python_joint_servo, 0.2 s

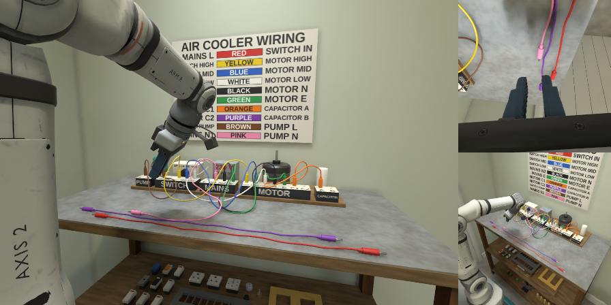R joints 3 -4 106 33 77 72, 456 98 121, 7 53 -84, -99 -8 -14, 17. Torso joints 200. Camera -55 -208 248, 97 22 -14, 22 -97 0
arm.servo_j([0.053, -0.067, 1.855, 0.580, 1.344, 1.264])
arm.gripper.move(0.017)
torso.move(0.200)

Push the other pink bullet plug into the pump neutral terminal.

arm.servo_j([0.070, -0.055, 1.936, 0.671, 1.312, 1.311])
